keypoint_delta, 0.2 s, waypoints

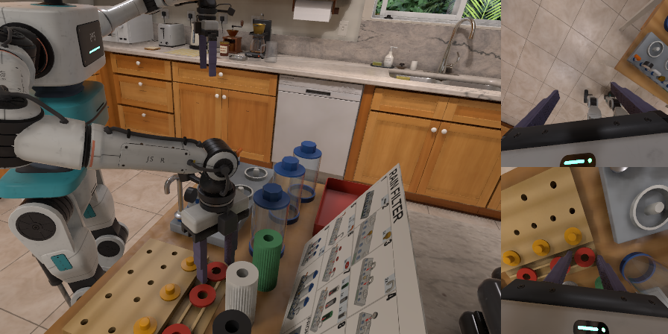R -45 510 495, 0 100 0, 74 0 68, 61. L -145 241 1204, 0 100 0, 35 0 -94, 128. Base. Camera 536, 3 47 88, 100 -5 0

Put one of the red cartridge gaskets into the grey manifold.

R500500500529499528470499474 L500500500 B500500500
